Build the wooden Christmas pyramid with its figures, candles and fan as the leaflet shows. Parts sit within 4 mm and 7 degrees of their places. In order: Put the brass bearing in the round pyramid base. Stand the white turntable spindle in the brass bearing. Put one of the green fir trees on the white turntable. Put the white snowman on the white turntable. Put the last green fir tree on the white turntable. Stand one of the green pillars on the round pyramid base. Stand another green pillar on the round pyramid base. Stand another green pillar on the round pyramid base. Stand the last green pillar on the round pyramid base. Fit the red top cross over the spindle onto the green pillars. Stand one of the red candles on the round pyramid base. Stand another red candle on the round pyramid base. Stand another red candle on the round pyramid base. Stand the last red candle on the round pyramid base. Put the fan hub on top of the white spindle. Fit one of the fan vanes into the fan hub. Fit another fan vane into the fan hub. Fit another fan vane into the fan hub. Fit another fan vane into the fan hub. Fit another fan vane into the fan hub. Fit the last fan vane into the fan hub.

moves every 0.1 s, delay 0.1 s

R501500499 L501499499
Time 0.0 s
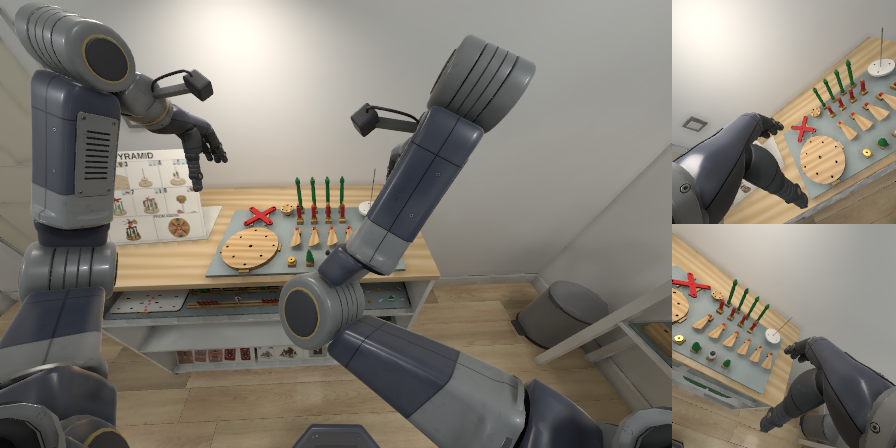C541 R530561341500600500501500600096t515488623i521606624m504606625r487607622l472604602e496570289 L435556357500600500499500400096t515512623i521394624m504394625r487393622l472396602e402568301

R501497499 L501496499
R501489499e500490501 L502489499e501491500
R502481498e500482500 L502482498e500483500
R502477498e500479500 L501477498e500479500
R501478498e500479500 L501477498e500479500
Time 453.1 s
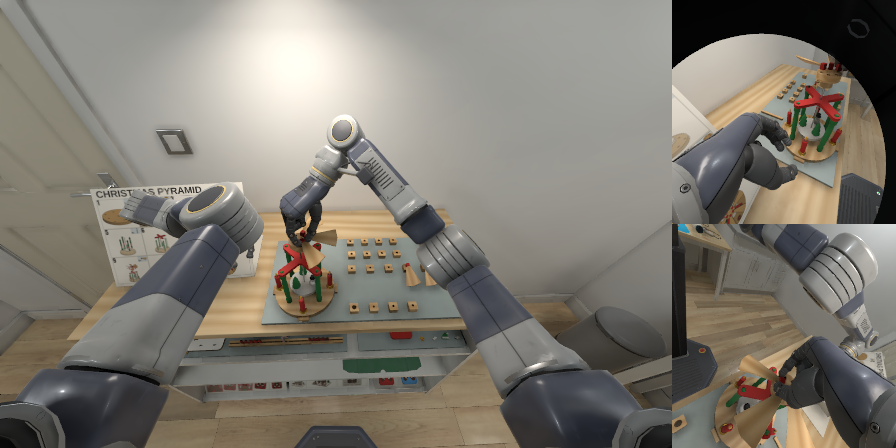C542 R481590339495599488417490446001t515536624i516560624m507545563r490543556l478542551e551577314 L437616346544579457430500429028t515475625i524431625m507432626r490460566l478461560e456556316

R501494498
R500493499t500498500m500500501r500500501l500500501
R500493499t500499501i500500501m500498512r501498510l501497509
R501495501i500499501
R501497503t500503501
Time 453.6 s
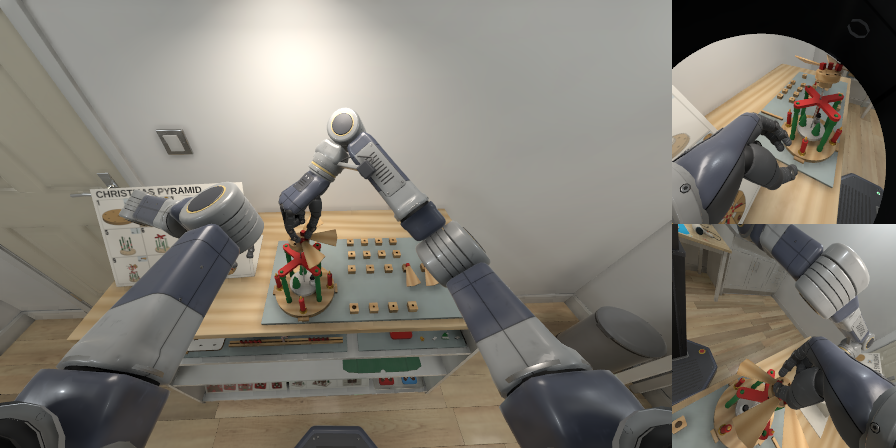C542 R481587339495599488417490446002t515535624i516560625m507543569r490541561l479540556e550575314 L437616346544579457430500429028t515475625i524431625m507432626r490460566l478461560e456557316

R500499502t500505500i500496500
R500500501t500506500i500496500
Rt500506500i500496500
Ri500496500
Ri501495500
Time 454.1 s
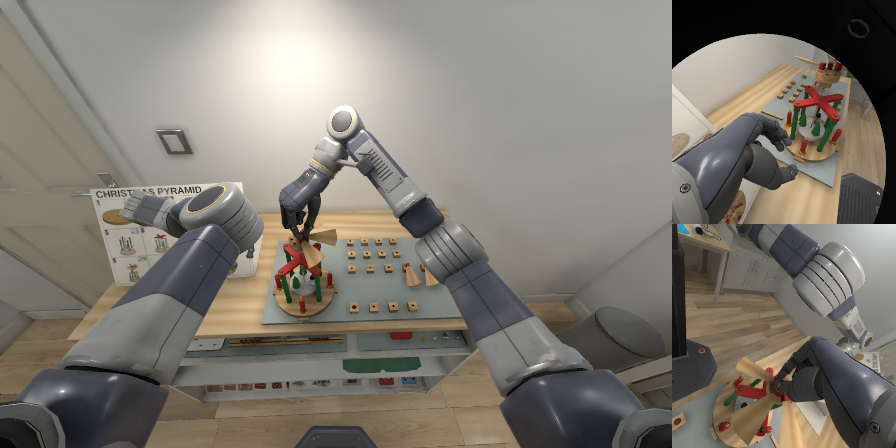C542 R481587341495599488417490446000t515541625i516556625m507543574r491541566l479539560e549574314 L437616346544579457430500429028t515475625i524431625m507432626r490460566l478461560e456556316

Rt500501499i500496500
Rt500507498i501494498m500500499l500500499
Rt501513495i502488495m500500497r499500497l500500497
Rt502519492i503483492
Rt502519493m500500497r500500497l501500497
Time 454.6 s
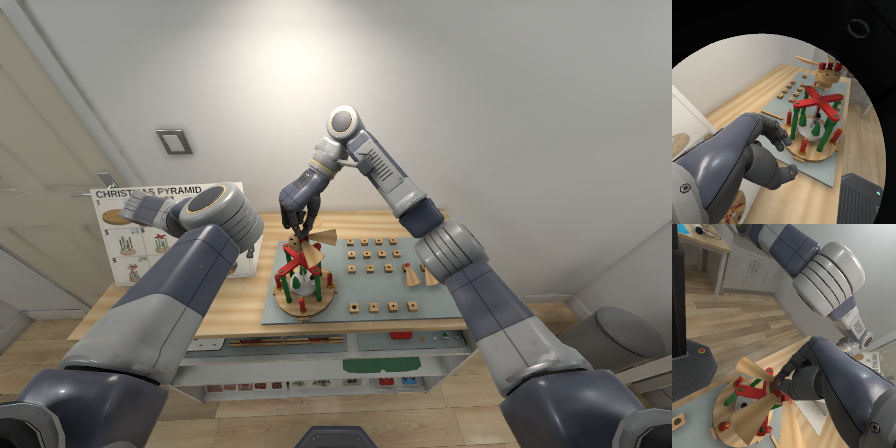C542 R481587341495599488417490446000t515543624i516553625m507543572r490541564l479539558e549574314 L437616346544579457430500429028t515475625i524431625m507432626r490460566l478461560e456556316

Rm500500497r500500497l501501497
Rt502517493m500500497
Rm500500497r500500497l500500498
R501500499m500500497r500501497l500500498
R501501499m500500497l500500498
R501502499m500500497r500501497l500501498
R501502499m500500497
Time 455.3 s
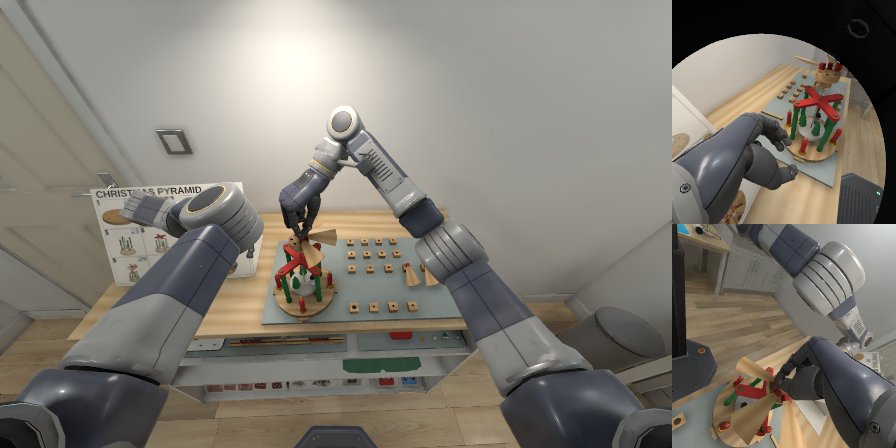C542 R481587341495599488417490446000t514544624i518553626m507543566r490541559l479540553e549574314 L437616346544579457430500429028t515475625i524431625m507432626r490460566l478461560e456557316

R501502499m500501498r500501498l500501499
Rl500501499
Rm500501499r500501499
R500500499m500501499
R500501499
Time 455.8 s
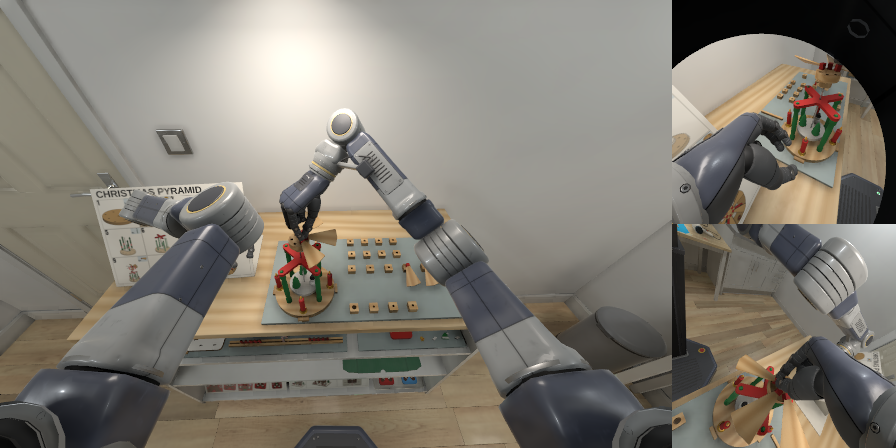C542 R481588341495599488417490446000t514544624i518553626m507544563r490542556l478541551e549575314 L437616346544579457430500429028t515475625i524431625m507432626r490460566l478461560e456556316

Rr499501500
R501501499
R501501499
R501501499
hold
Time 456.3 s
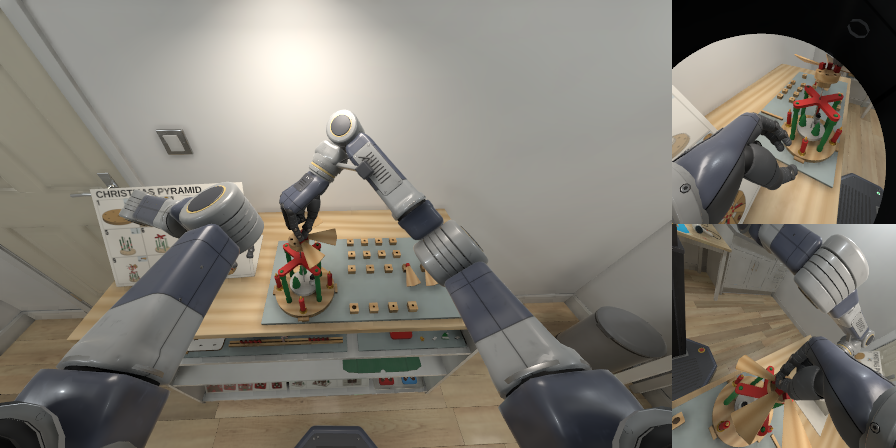C542 R480589341495599488417490446000t514544624i518553626m507545563r490543556l478542551e549575314 L437616346544579457430500429028t515475625i524431625m507432626r490460566l478461560e456557316

hold
R501499499
hold
hold
hold
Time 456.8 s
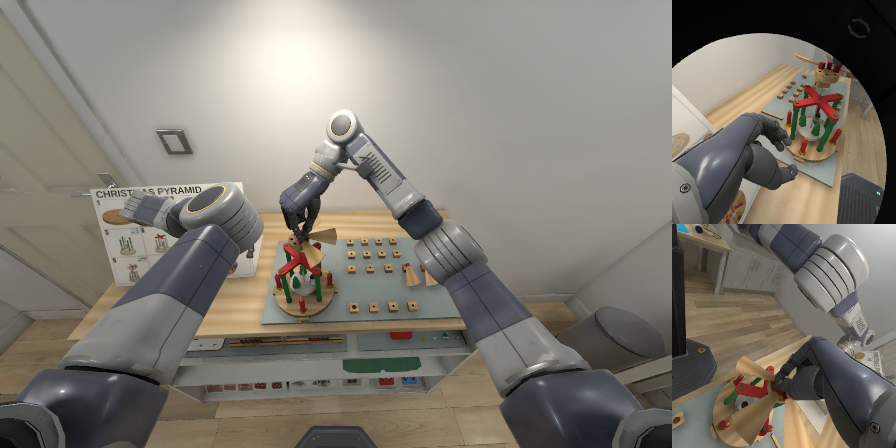C542 R481589341495599488417490446000t514544624i518553625m507545563r490543556l478542551e549575314 L437616346544579457430500429028t515475625i524431625m507432626r490460566l478461560e456557316

hold
R501500498
R501499498
R501496498
R501492499
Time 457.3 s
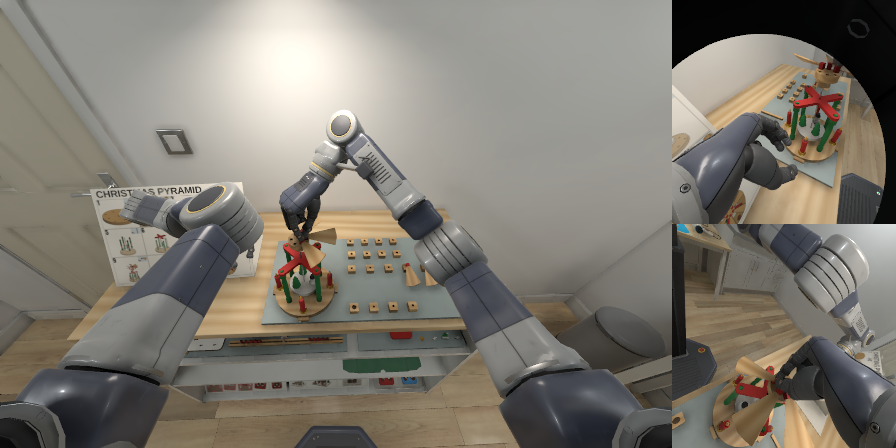C542 R481589341495599488417490446000t514544624i518553625m507545563r490543556l478542551e549575314 L437616346544579457430500429028t515475625i524431625m507432626r490460566l478461560e456557316

R501487499
R503483499
R514485502501504500500t502512495i501487495m500499502r500499501l500500501
R526491506502510499500t501502498i500495498m500498507r500498504l501497503
R538497510502513498500t501492500i499505500m500500508r500499506l501498505e533504498
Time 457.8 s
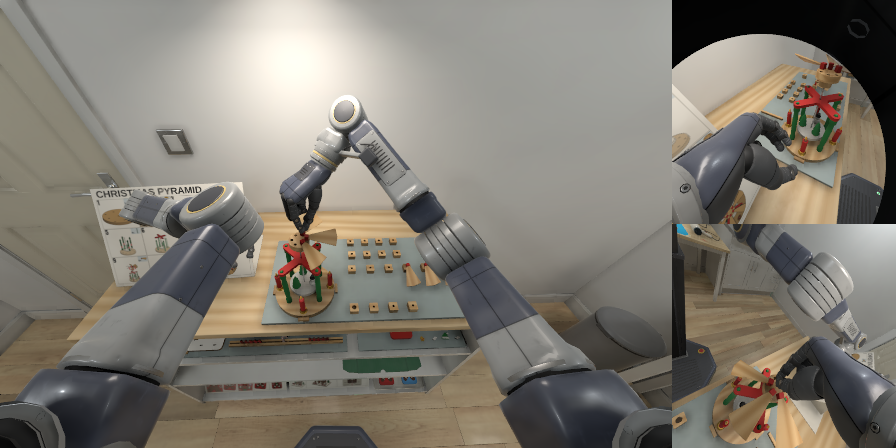C542 R483582342495599489415490448000t514544624i517553625m507545563r490543556l478542551e550572315 L436616346544579457430500429028t515475625i524431625m507432626r490460566l478461560e456557316

R545500513502515498500t501495500i500503500m500500508r500499505l500499504e543501496
R547502514503516498500t501491500i499508500m499500506r500500502l500500503
R547503513503516497500t500495500i499504500r500500502e538505491
R545504513503516497500t500493500i499507500r500500502l500500502
R544506513503515498500i499504500
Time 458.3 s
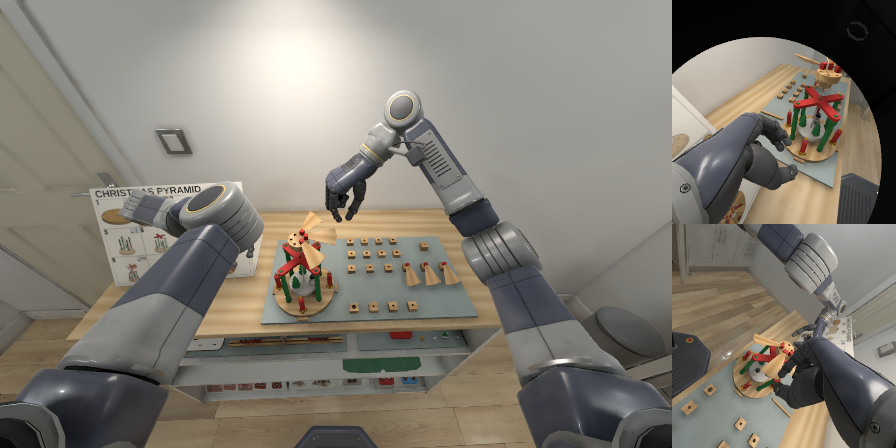C542 R509582350497600496403497477002t515534624i516559625m506543574r490541563l478539557e575574310 L436615346544579457430500429028t515475625i524431625m507432626r490460566l478461560e456556316

R542510511503513498500t500495500i499505500r500500502l500500502
R539516510502511498500e525509486
R535524508501507499500r500499501l501500501
R533530506r500499501
R532534506
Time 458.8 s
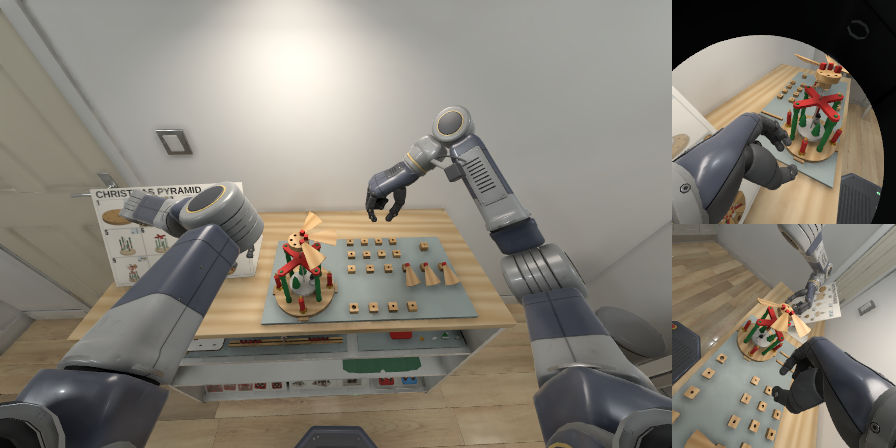C542 R529590356500600500400500496010t515529624i515564625m506544575r490541565l478539559e586580304 L437616346544579457430500429028t515475625i524431625m507432626r490460566l478461560e456556316

R530536505i500501500
R529537504
R529537504
R530537503e508511489
R529536502
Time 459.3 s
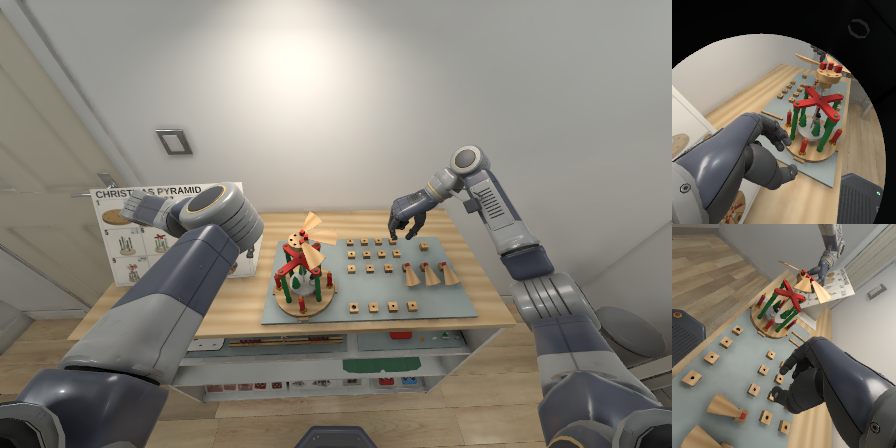C542 R546611360500600500400500497010t515528624i515564625m506544575r490540566l479539559e592590297 L436616346544579457430500429028t515475625i524431625m507432626r490460566l478461560e456556316

R522533502
R514529501
R507525500
R502522499
R500521499
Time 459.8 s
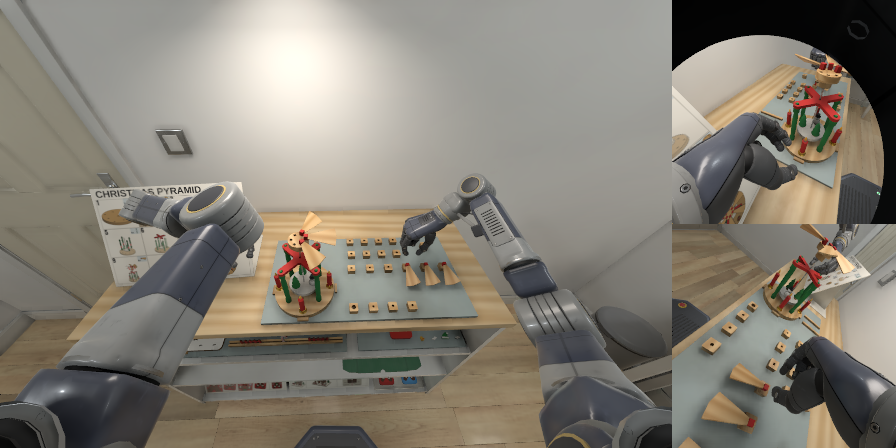C542 R557630361499600500400499497010t515528624i515565625m506544575r490540566l479539559e593597292 L436616346544579457430500429028t515475625i524431625m507432626r490460566l478461560e456556316

R499521499
R499517499
R499511499
R500505499
hold
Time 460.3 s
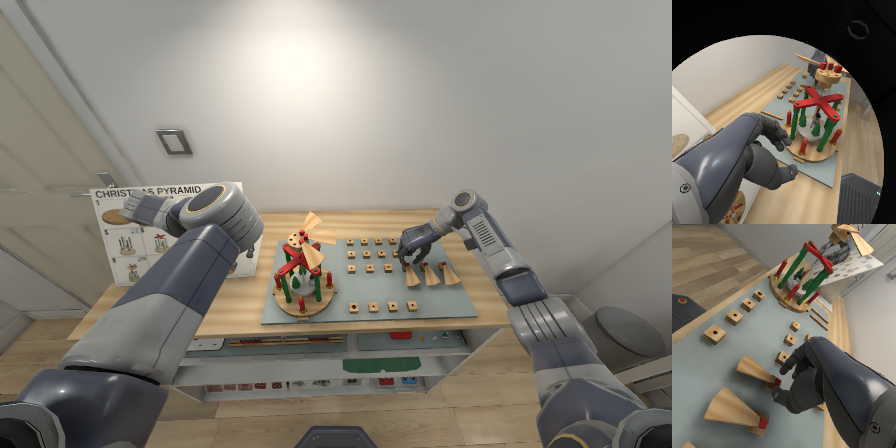C542 R557639361500600500400500497010t515528624i515565625m506544575r490540566l479539559e591599291 L436616346544579457430500429028t515475625i524431625m507432626r490460566l478461560e456556316

hold
hold
R499499499
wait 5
R499499499
hold
hold
hold
Rt500501500i500499500m500500499
R500501498t501506499i501494499m500500497r500500498l500500499
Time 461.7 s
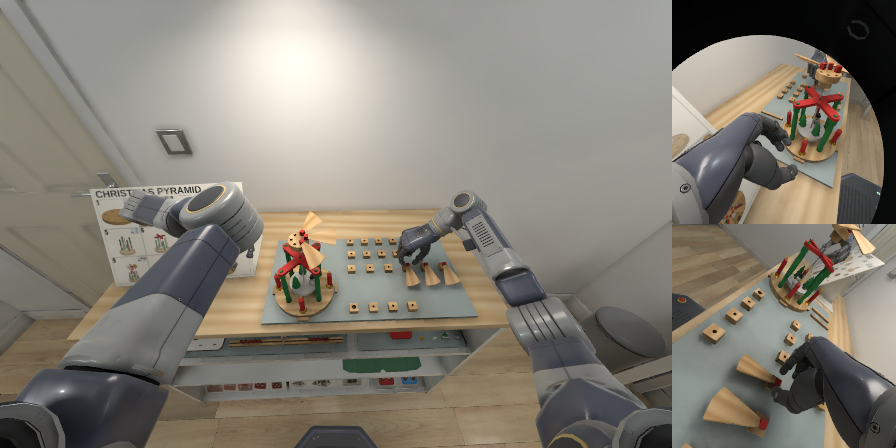C542 R557640362500600500400500497010t515529624i515564625m506544575r490540566l479539559e591600291 L436616346544579457430500429028t515475625i524431625m507432626r490460566l478461560e456556316

R500502499t500501500i500499500m500500499r501500500l500500501
R499503499t500505499i500496499m500500499r500500499l500500499e501497501
R499503499t499498501i499501501m500500502r500500501l500500501
R500503499t500503499i500497499m501500500r500500499l500500499
R500502499t500499500i500501500m500500501r500500501l500500501
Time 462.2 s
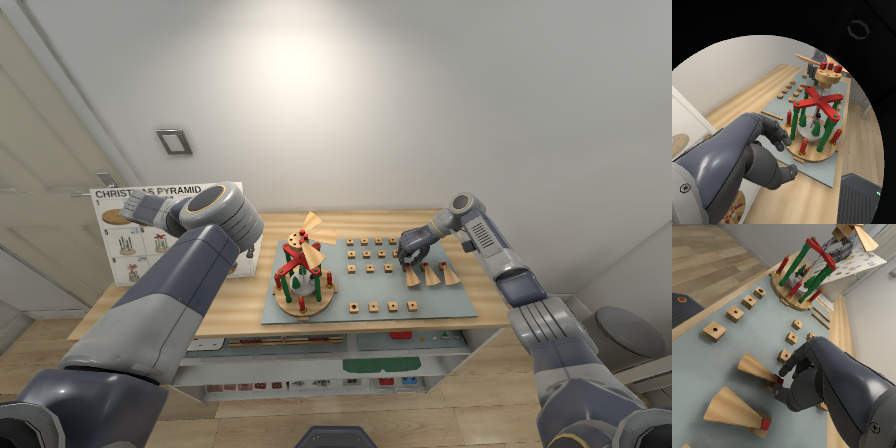C542 R557641362500600500400500497005t515532624i515561625m506543574r490540565l479539559e592599291 L436616346544579457430500429028t515475625i524431625m507432626r490460566l478461560e456556316

R500502499t500499501i500502501
hold
R499500499t500499501
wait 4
Rt500502500i500498500
R500500498
Ri500497499
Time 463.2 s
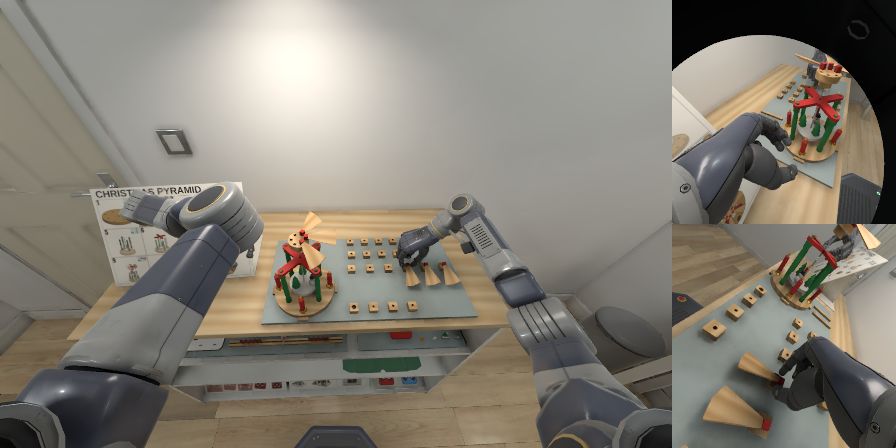C542 R557642362500600500400500497007t515531625i516563626m506543574r490540566l479539560e591600291 L436616346544579457430500429028t515475625i524431625m507432626r490460566l478461560e456556316

Rt501507498i501491497m500500499r500500499l500500499
Rt500502499i500497499m500500501r500500501
Rt500507498i501493498m500500499r500500499
Rt501512496i502488496m500500497r500500497l501500497
Rt502515495i503485494
